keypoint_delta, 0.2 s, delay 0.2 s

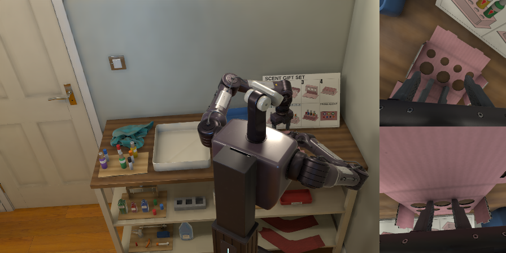R 389 1422 1550, 0 72 70, -100 0 0, 31. L 375 1368 1599, 1 100 -1, 90 -1 43, 76. Base. Camera 1440, -5 63 78, 100 9 0

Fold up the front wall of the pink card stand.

R499509500503503496494503495 L508501516471502544526499453 B500500500
